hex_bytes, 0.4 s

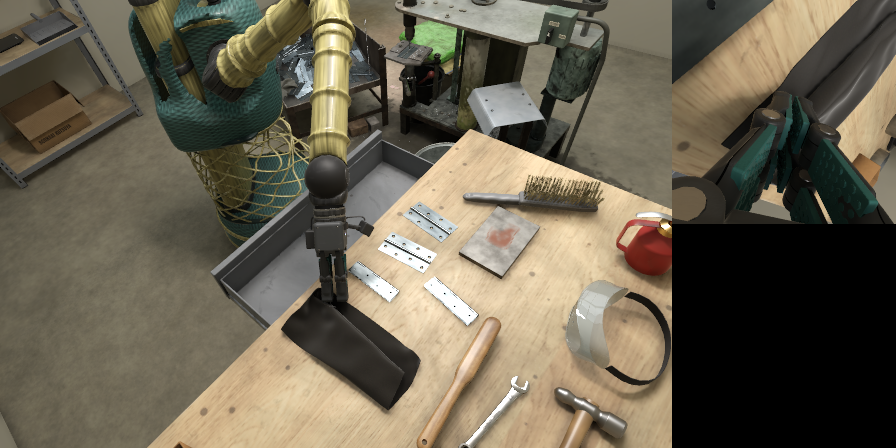R -97 742 427, -3 72 -69, -3 -69 -72, 2. Camera 1673, -10 77 63, 99 13 0

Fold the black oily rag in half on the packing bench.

8027F47BC79F7F27F7FAE
